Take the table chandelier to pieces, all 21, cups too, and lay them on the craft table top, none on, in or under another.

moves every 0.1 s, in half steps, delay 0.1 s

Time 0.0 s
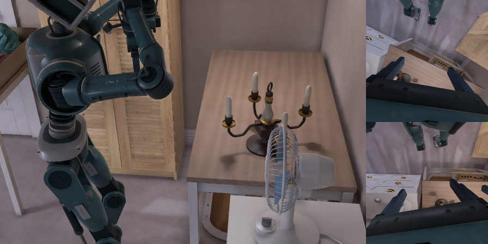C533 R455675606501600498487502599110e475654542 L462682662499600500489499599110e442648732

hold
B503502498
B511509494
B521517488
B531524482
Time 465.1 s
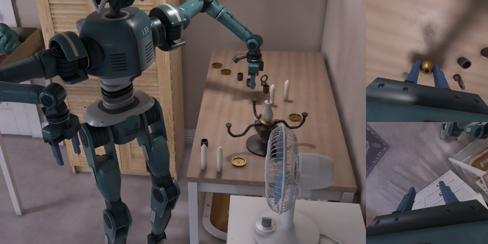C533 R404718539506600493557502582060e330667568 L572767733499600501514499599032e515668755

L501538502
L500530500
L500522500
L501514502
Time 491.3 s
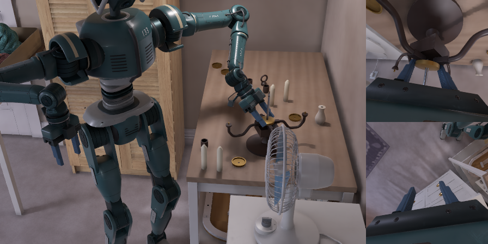C533 R404718539506600493557502582060e330668568 L575751634559571461557498582057e550676722

L498486501
L499478498
L499474498
L500472500
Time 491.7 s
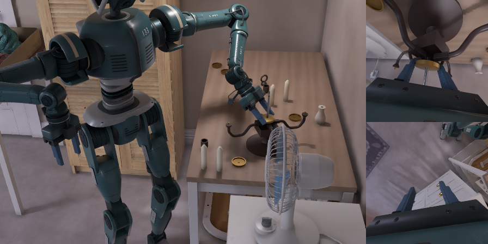C533 R404718539506600493557502582060e330668568 L575747634559571461557498582057e550675723

L500474500
L500480500
L500486500
L500492500
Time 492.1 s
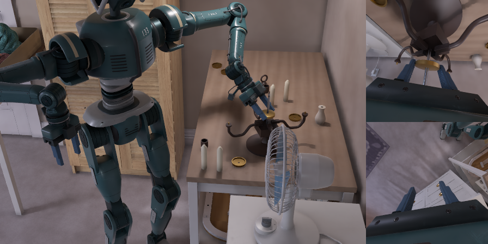C533 R404718539506600493557502582060e330668568 L575743634559571461557498582057e549674725

hold
hold
L500492500
L500484500
L500472500
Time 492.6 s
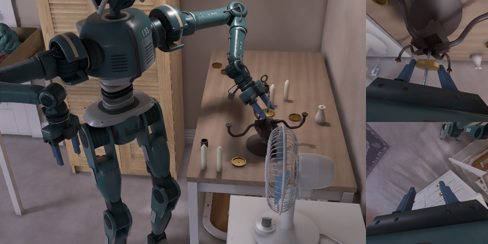C533 R404718539506600493557502582060e330668568 L575742634559571461557498582057e548673725

L500462500
L500456500
L502456499
L502454499
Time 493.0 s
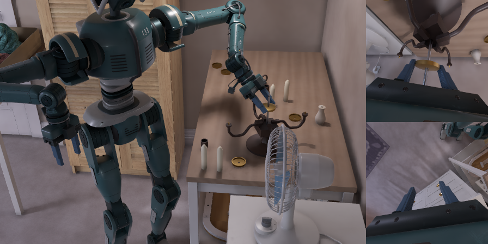C533 R404718539506600493557502582060e330668568 L575733634558571461557498582057e547671728

L500454500
L498456501
L498458501
L500462500
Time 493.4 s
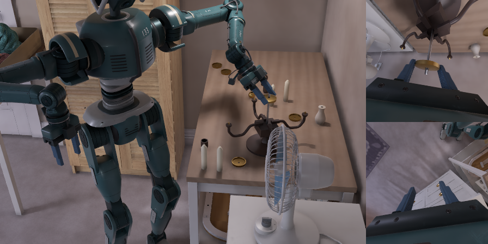C533 R404718539506600493557502582060e330668568 L575723634559571461557498582057e545670730

L500470500
L500478500
L500486500
hold
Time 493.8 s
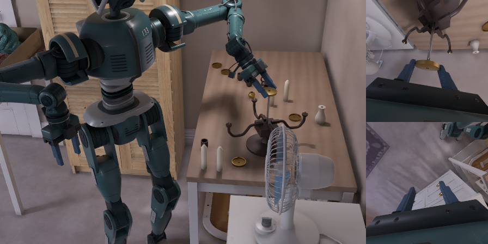C533 R404718539506600493557502582060e330668568 L575718634559571461557498582057e545670731

hold
hold
L500498506
L499494513
L499490521
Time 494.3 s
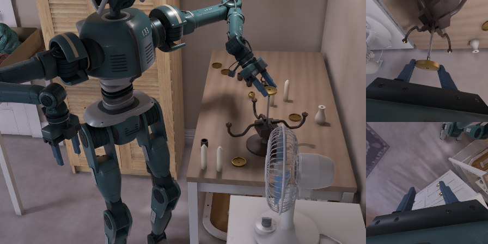C533 R404718539506600493557502582060e330668568 L575717635559571461557498582057e544670732

L502490529
Re500498500 L501494543e460500544
L501498558e448502554
L499500573
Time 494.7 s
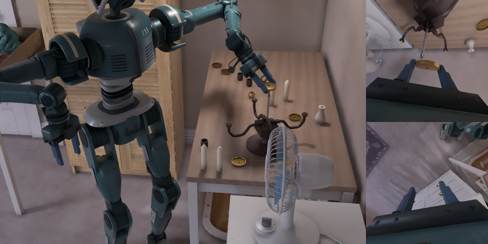C533 R404718539506600493557502582060e330668568 L575715642559571461557498582057e536669741

L499504579
L497514582500496500500
L498524583500494500500e416494550
L496530584500492500500
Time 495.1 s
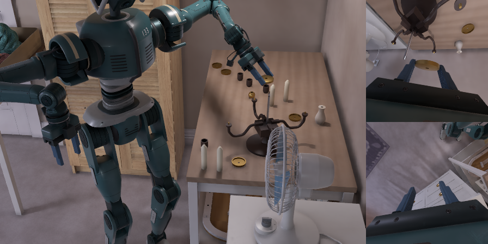C533 R404718539506600493557502582060e330668568 L575717659559571462556498583057e518667753

L493534581500490500500
L494538578501488502500
L497538580501488502500
L494536578500490500500e432496518
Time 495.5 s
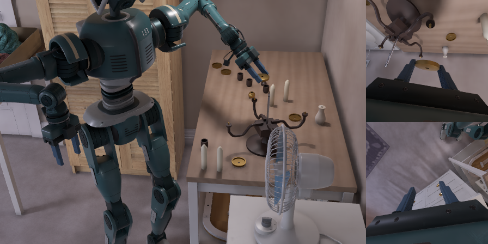C533 R404718539506600493557502582060e330668568 L574725676562571466549499587057e503665759

L493534581500490500500e431500515
L493536581500488500500e439496511
L496540582500488500500e446496507
L496548569500492500500
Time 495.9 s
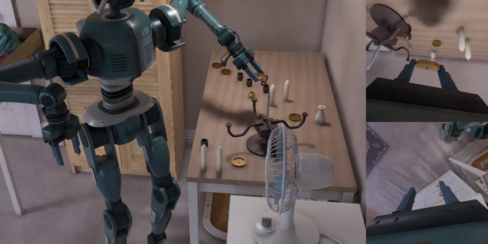C533 R404718539506600493557502582060e330668568 L573733693564571471542499591057e490665762

L500558554500494500500e480520503
L503570532e502536501
Re500500500 L502578514e512546499
L500582506e514554496
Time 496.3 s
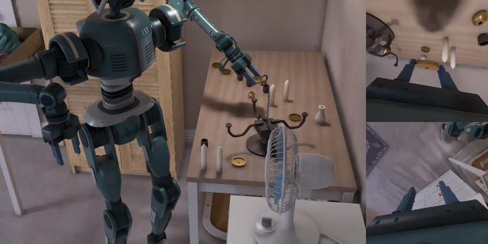C533 R404718539506600493557502582060e330667568 L573746703565571473539499592057e488672762

L498576507e507552496
L498568509
L500560508501498502500
L499552504
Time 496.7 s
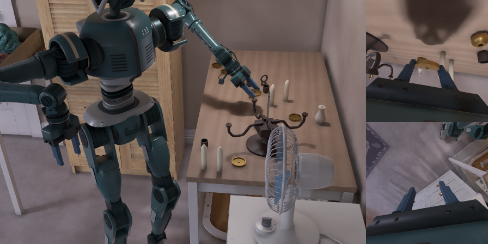C533 R404718539506600493557502582060e330667568 L573760705565571473539499592057e489680761

L500548500
L500538500
L500530500
L500520500e483532492
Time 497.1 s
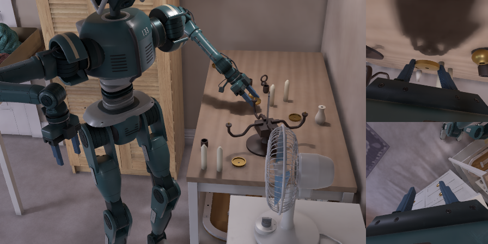C533 R404718539506600493557502582060e330667568 L573771705565571474538499592057e489690759

L500514500e475534490
hold
hold
hold
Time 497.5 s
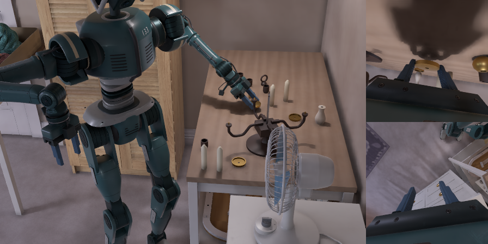C533 R404718539506600493557502582060e330667568 L573774705565571474538499592057e486695758

hold
L500504500e488516495
L500510500e481528491
L500510500
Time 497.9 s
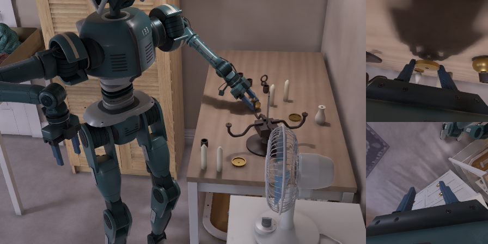C533 R404718539506600493557502582060e330667568 L573775705565571474538499592057e484698757

hold
L500502500
hold
hold
hold
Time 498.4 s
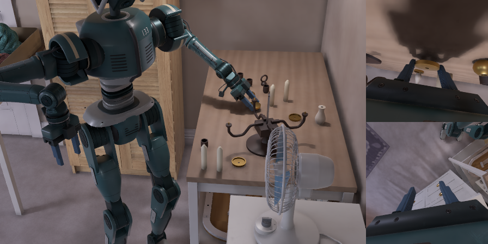C533 R404718539506600493557502582060e330667568 L573776705565571474538499592057e484698757

R500504500 L500502500
R500510500e500512500 L500510500e498514499
R500516500e500520500 L500516500e498520499
R500512500e500516500 L500512500
hold
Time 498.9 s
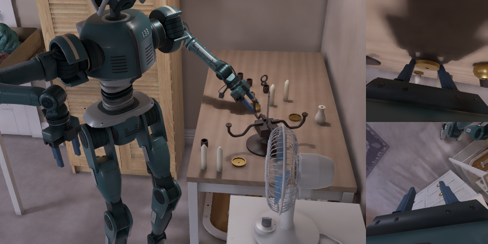C533 R404720539506600493557502582060e330669568 L573778705565571474538499592057e483701756

hold
L500500500500500500522
hold
hold
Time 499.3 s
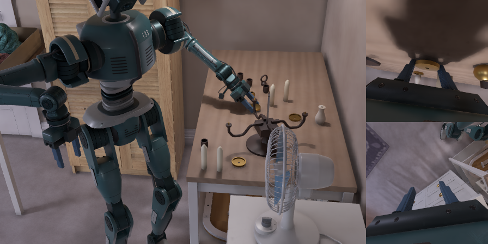C533 R404721539506600493557502582060e330670568 L573778705565571474538499592063e483701756

hold
hold
hold
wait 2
L500482500500500500496e506480507
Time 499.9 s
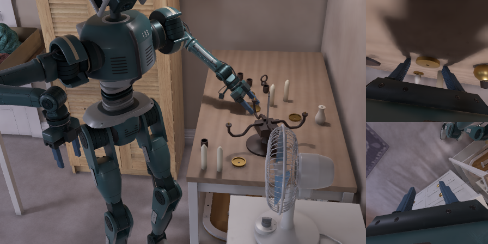C533 R404721539506600493557502582060e330670568 L573778705565571474538499592079e483701756

L502460499e512458515
L503438495502500499496e522438521
L504424491e529424521
L503416489501498502496e533412516
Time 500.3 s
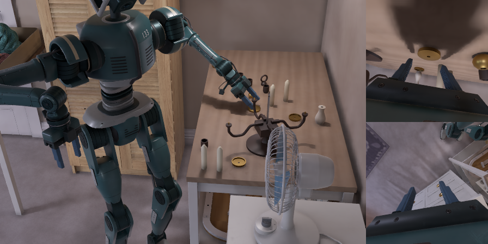C533 R404721539506600493557502582060e330670568 L573768704565571475538498592071e488689760

L503418487501496504500e534412509
L505422486502494506496e530420504
Re500496500 L505430488502494506500e521434501
L502444493501496504496e508450498
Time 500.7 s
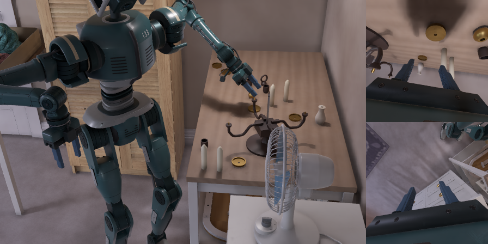C533 R404721539506600493557502582060e330670568 L574753702564574477536498593063e493675761

L500462494
L501480496500500500496
hold
L501500502500500500496
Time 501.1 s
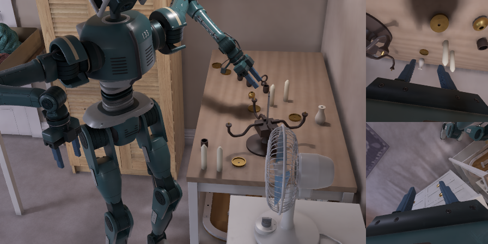C533 R404721539506600493557502582060e330670568 L574744701563575478534499594055e494667761

hold
L500500500500500500496
hold
L502500499500500500497
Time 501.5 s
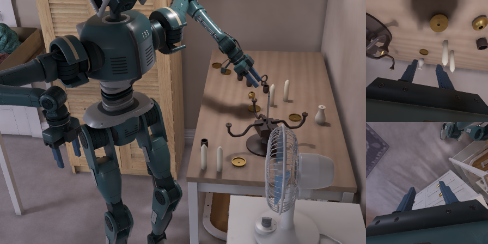C533 R404721539506600493557502582060e330670568 L574744701563575478534499594047e494667761

L501500498 B500500502
L502500491 B500500504
L503500487500502500500 B500500506
L505500482500504500500 B500500508
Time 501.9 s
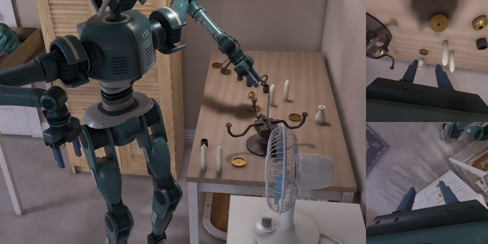C533 R405721539506600493556502583060e330670567 L574744701563575479534499594044e494668762

L507500479500506500500 B500500510
L508500475500506500500 B500500512
L507500471500506500500 B500500514
L509500466500506500500 B500500516
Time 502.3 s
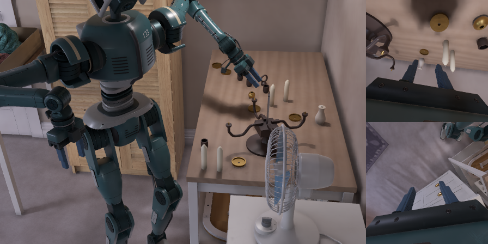C533 R409721538506600493554502584060e334670563 L574744701563575478534498594044e495669763

L511500464500506500500 B500500518
L510500462500508500500 B500500519
L510500460500508500500 B500500520
L511500458500508500500 B500500521
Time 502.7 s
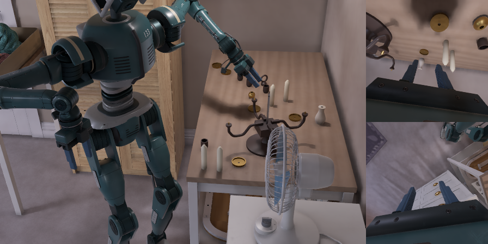C533 R415721537507600493550502587060e338670559 L574744700563575478534499594044e496670765

L512500453500510500500 B500500522
L514500453500510500500 B500500523
L514500453500508500500 B500500524
L513500451500510500500 B500500525
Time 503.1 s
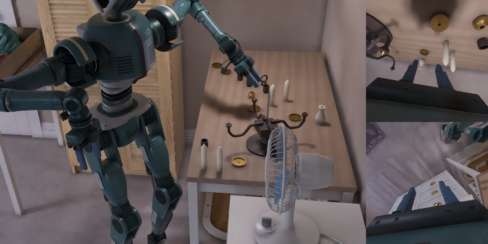C533 R422721537507600494544502590060e345670554 L574744700562575478534498594044e498672767

L513500449500510500500 B500500524
L513500449500510500500e541514485 B500500524
L513500449500510500500 B500500524
L512500453500510500500 B500500524
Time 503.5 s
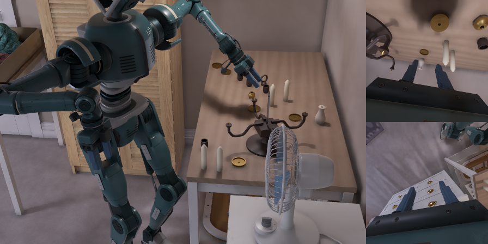C533 R431721536508600494537502593060e353670548 L574744700562575479534498594044e500674769

L512502453500510500500 B500500523
L512500453499508498500 B500500523
L511498458500508500500 B500500522
L512498459500508500500 B500500520
